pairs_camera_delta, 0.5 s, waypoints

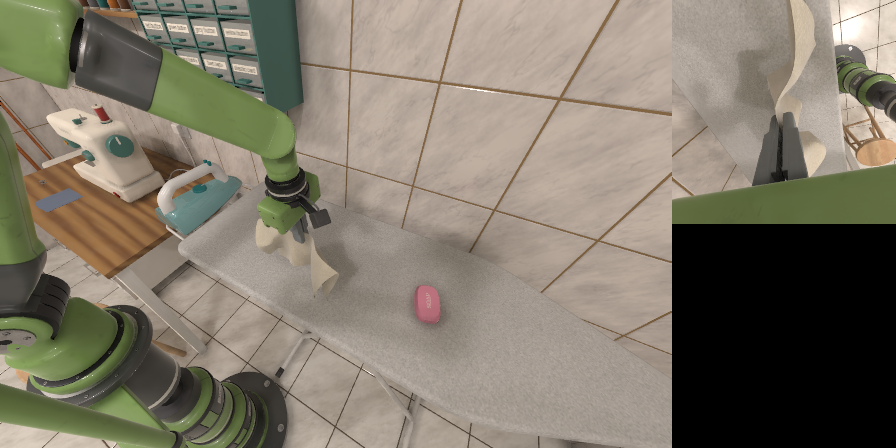R -69 33 510, 6 65 76, -54 66 -52, 2. Camera 1390, 0 -72 -70

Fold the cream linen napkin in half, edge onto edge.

position x=-4 y=-2 z=-12 grip=+2
